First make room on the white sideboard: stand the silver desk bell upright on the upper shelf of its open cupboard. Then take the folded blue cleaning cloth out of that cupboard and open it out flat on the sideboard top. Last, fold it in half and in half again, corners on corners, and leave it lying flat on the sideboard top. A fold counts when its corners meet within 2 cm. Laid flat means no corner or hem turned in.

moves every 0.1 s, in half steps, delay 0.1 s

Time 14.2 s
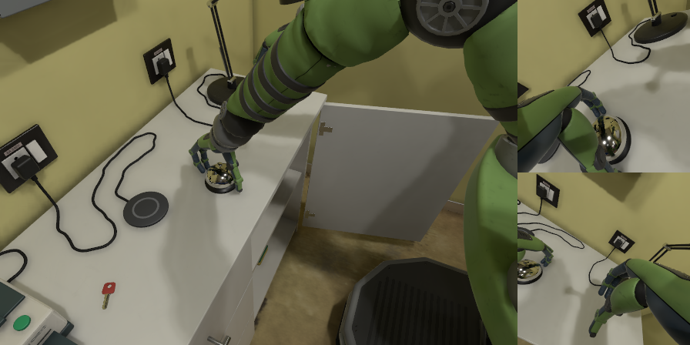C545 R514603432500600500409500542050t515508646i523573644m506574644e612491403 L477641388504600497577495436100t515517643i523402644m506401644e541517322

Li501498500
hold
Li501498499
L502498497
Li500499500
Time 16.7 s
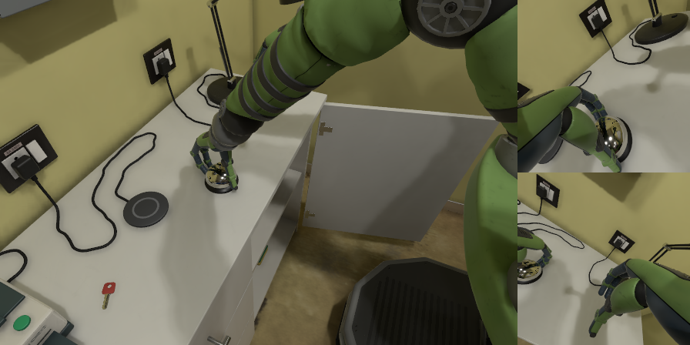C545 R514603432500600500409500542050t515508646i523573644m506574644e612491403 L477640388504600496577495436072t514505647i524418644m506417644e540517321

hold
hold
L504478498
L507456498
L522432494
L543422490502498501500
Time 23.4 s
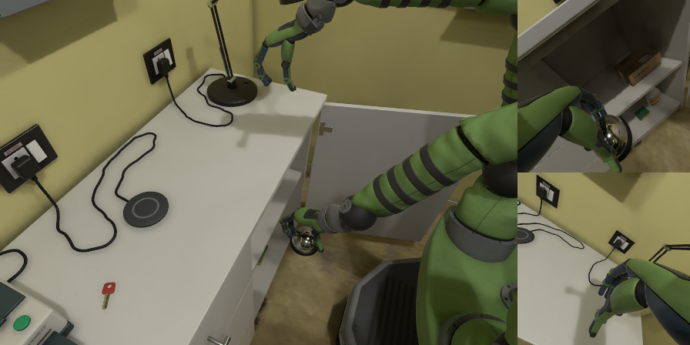C545 R514603432500600500409500542050t515508646i523573644m506574644e632552409 L533694376499600501582501443075t514506645i523417644m506417644e608563341

Re490560497 L500554500e500556497
Re490562497 L500552500e499554494
R501500498e487562498 L501550498e499552492
Re485562496 L501548498e498552489
Re484562495 L501546498e498550486
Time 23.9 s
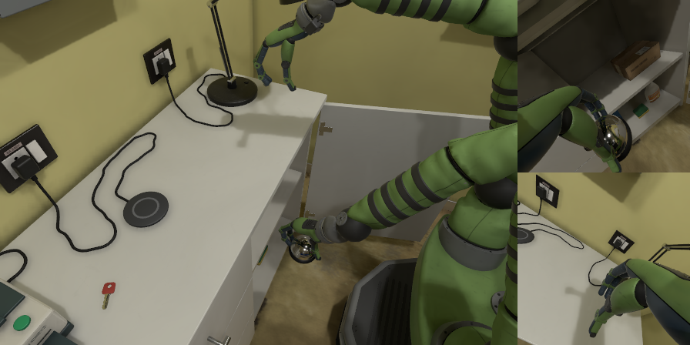C545 R514603432500600500409500542050t515508646i523573644m506574644e631564409 L533704376499600501582501443074t514506645i524417644m506416644e608574340

Re484558495 L501544498e498546489
Re484552495 L501540498e499544494
Re484548498 L500538500e500540497
Re484544498 L500536500e500538500
Re484540498 L500534500e500536500
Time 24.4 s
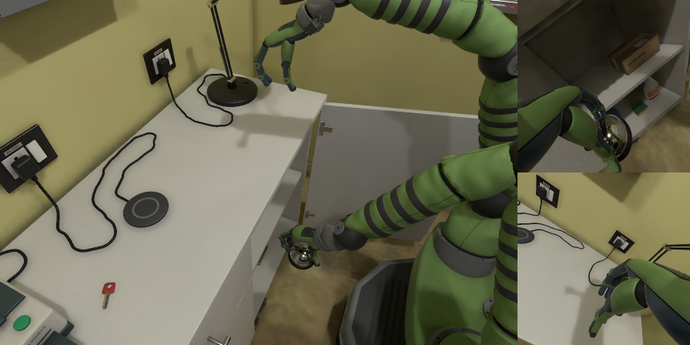C545 R514603432500600500409500542050t515508646i523573644m506574644e628575408 L533713376499600501582501443074t514506645i524417644m506416644e608583339

Re485536496 L501530498e500532500
Re485534496 L501526498e500528500
Re487530498 L501524498e500524500
L501520498t503473505i498519496e499522502
R501500498e488522499 L501518498e498518499
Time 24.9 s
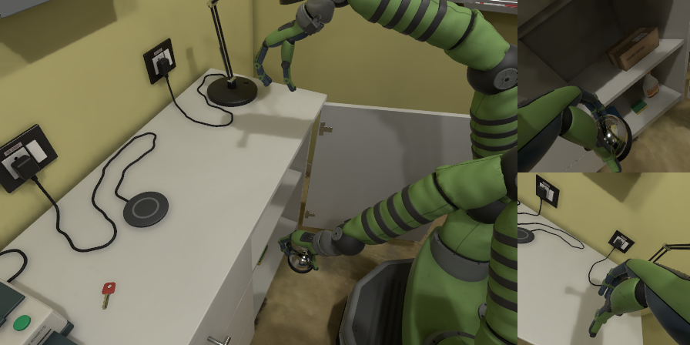C545 R514603432500600500409500542050t515508646i523573644m506574644e625582408 L533719376499600501582501443074t514506645i524417644m506416644e608589339

Re491520498 L500514500e499516502
L500512500e500514500
Le500510500
Le500506500
Le499502502
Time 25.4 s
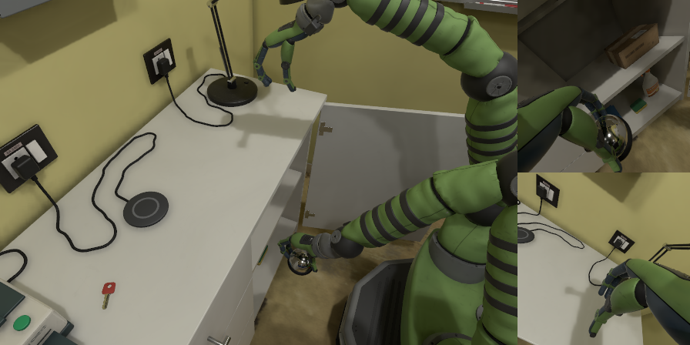C545 R514603432500600500409500542050t515508646i523573644m506574644e623586407 L533722376499600501582501443073t515505646i524417644m506417644e608592339

L501500498t501475503e499500502
Le499500502
hold
hold
L484502511
L465504523
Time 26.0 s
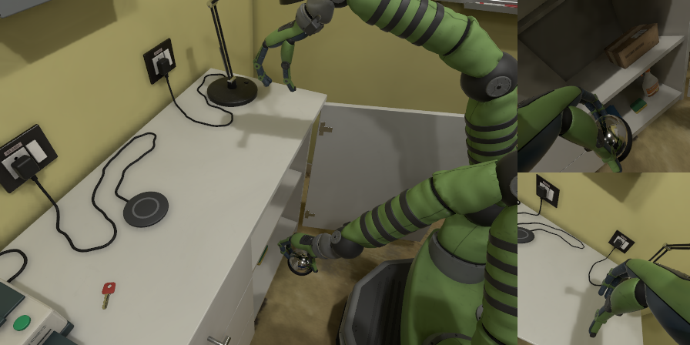C545 R514603432500600500409500542050t515508646i523573644m506574644e623586407 L533722376499600501582501443074t515506645i524417644m506417644e608593339

L439508537
L422508544
L409506547
L404504547
L401502545
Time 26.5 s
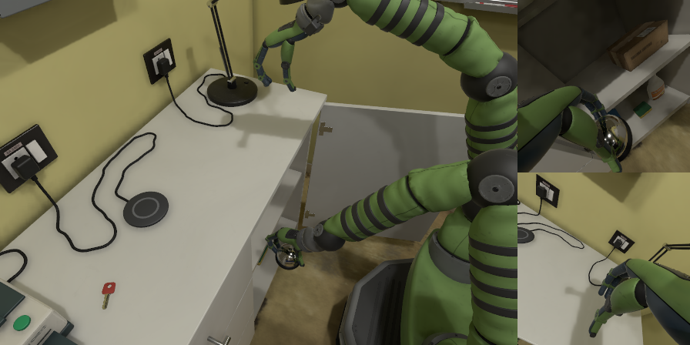C545 R514603432500600500409500542050t515508646i523573644m506574644e623586407 L522724383500600501582501443074t515506645i524417644m506417644e596595340

L401500545
L399500547t501473504
L399498547
L402498543
L410498540
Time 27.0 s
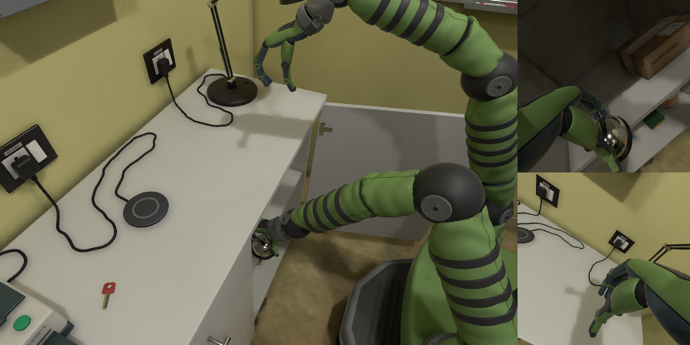C545 R514603432500600500409500542050t515508646i523573644m506574644e623586407 L502725392500600500582500443074t514506646i524417644m506417644e574600337

L431508528
L455516519
L478516509
hold
hold
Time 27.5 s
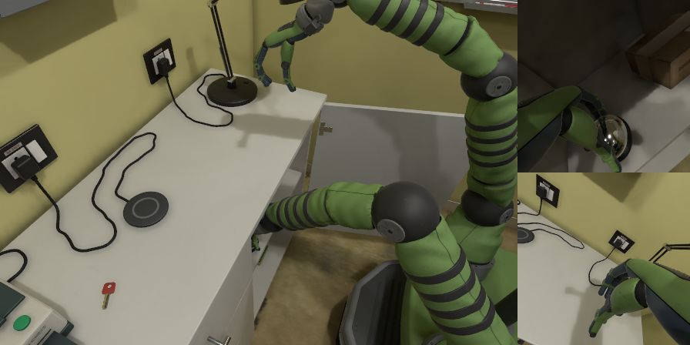C545 R514603432500600500409500542050t515508646i523573644m506574644e623586407 L489727398500600501582501443074t514505646i524417644m506417644e560606333

hold
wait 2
L500498500
L500502500
L500506500
L500510500
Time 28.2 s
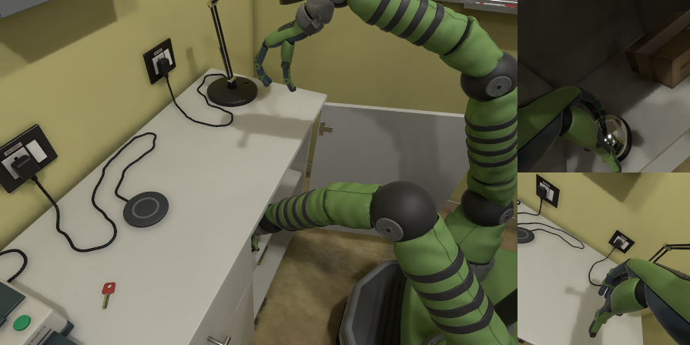C545 R514603432500600500409500542050t515508646i523573644m506574644e623586407 L489728398499600501582501443074t514505646i524417644m506417644e560607334

L500510500
L500512500
L501512498
L503512500
L501498498
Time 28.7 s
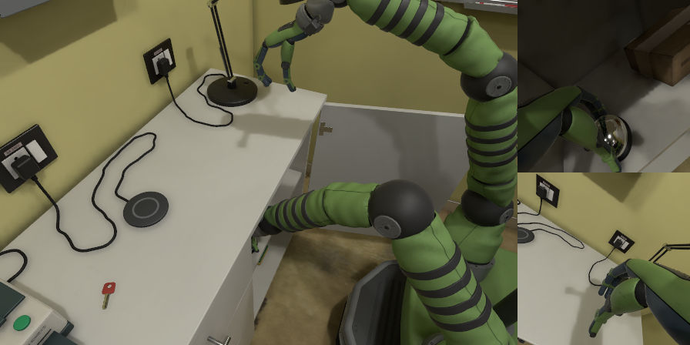C545 R514603432500600500409500542050t515508646i523573644m506574644e623586407 L489730398499600501582501443074t514506646i524417644m506417644e560608336

hold
L500496497
hold
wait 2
Lt503476504i498517497m500511498
Lt501489502i499508499m500505499
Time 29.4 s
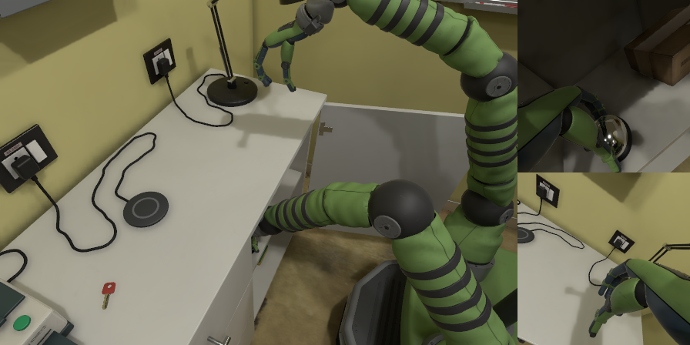C545 R514603432500600500409500542050t515508646i523573644m506574644e623586407 L489730398500600501582501443074t514505646i524417644m506417644e560608336

Lt500500501i500499500m500499500
hold
Lt500498501i500499500m500498500
Lt500502499i500498500m500498500
Lt500500499i500497500m500496500
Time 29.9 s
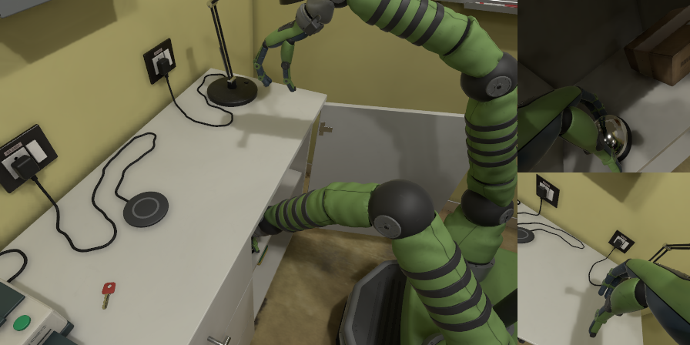C545 R514603432500600500409500542050t515508646i523573644m506574644e623586407 L489730398500600501582501443077t514507646i524415644m506415644e560608336

Lt500513498i500484500m500486500
Lt501518496i499482499m500485500
Lt501514497i499489500
Lt501505499
Lt500499500i500501500
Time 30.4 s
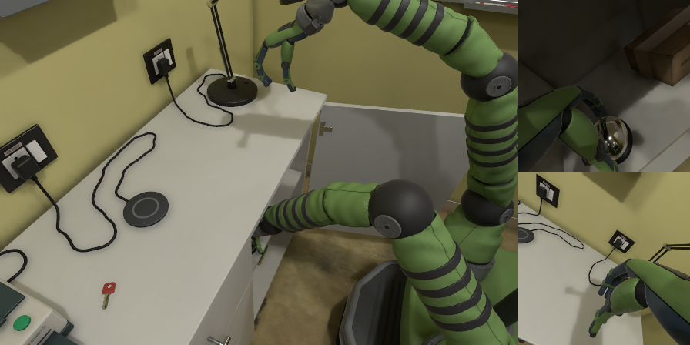C545 R514603432500600500409500542050t515508646i523573644m506574644e623586407 L489730398499600501582501443110t515523643i523397644m506399644e560608336

Lt500497500
hold
hold
Lt500501500
Lt500501500
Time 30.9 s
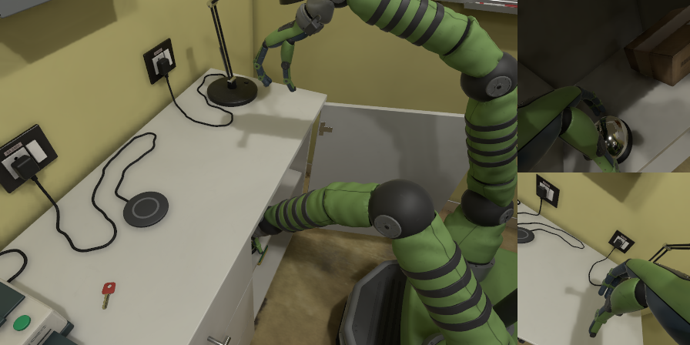C545 R514603432500600500409500542050t515508646i523573644m506574644e623586407 L489730398499600501582501443108t515521642i523398644m506398644e561608336

hold
Lt500499500
hold
hold
L504492498504500505500
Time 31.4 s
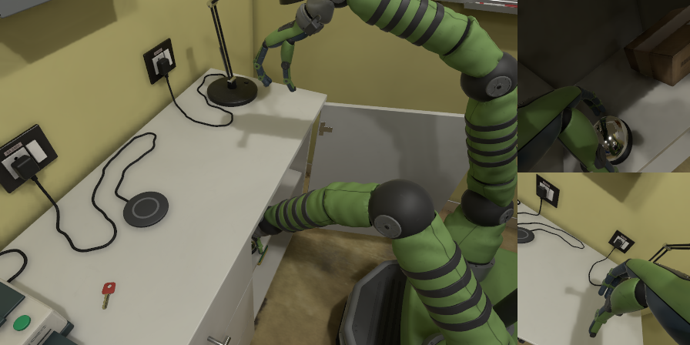C545 R514603432500600500409500542050t515508646i523573644m506574644e623586407 L489730398499600501582501443107t515520643i523398644m506398644e561608336

L507482498508500513500
L511468496515500524500
L512452494521500531500e651512609
L510438493527500538500e656524606
L509430492529500542500
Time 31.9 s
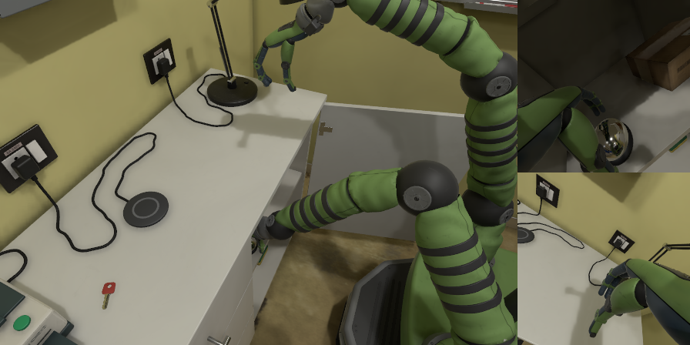C545 R514603432500600500409500542050t515508646i523573644m506574644e623586407 L490726398488599509581515443107t515520643i523398644m506398644e575608348

L528436483524500538500
L556450472519498532500
L584468458513498520500e619508528
L604486449e613498510
L615500444502500504500e606494500
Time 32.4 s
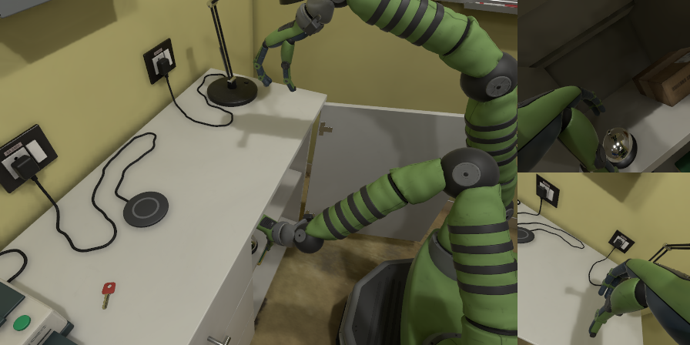C545 R514603432500600500409500542050t515508646i523573644m506574644e623586407 L498715394468592523576539448107t515520643i523398644m506398644e602612361

L622512442e602496495
L621524443e597506498
L617534445e592516505
L599538452
L579532462
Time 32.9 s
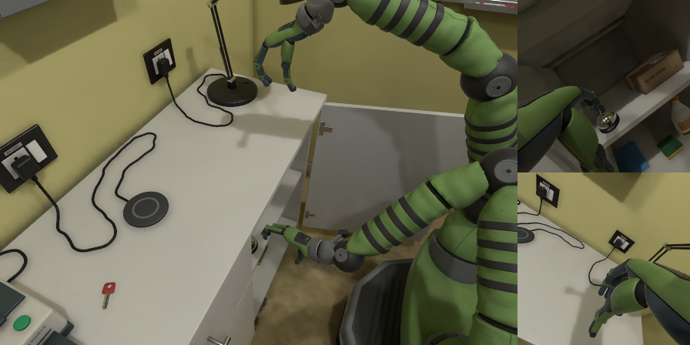C545 R514603432500600500409500542050t515508646i523573644m506574644e623586407 L521719383467591523575540448107t515520643i523398644m506398644e622612361

L551522473
L528512486
hold
L504502498500500500500
hold
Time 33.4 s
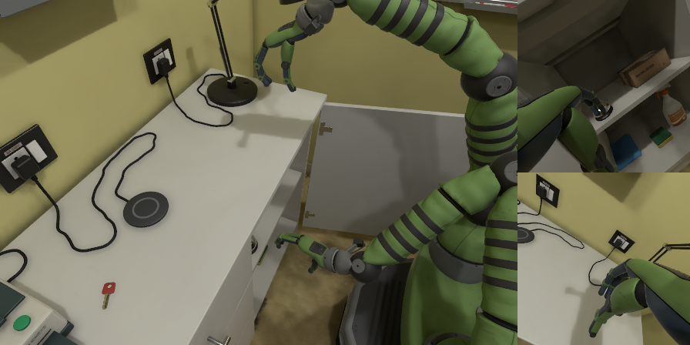C545 R514603432500600500409500542050t515508646i523573644m506574644e623586407 L529723379467592523575540448107t515520643i523398644m506398644e630615362

L501498498
L501498498i500501500m500501500
L501516498500498500500t500498500i500502500
L500542497498496499500t500500499i500501500
L498578496497494498500t500496500i500505500m500505500e489574554
L496608495495492496500t500498501i500503500m500501500e484604571
L495632494494492498500t500488503i500509501m500505500e463610572
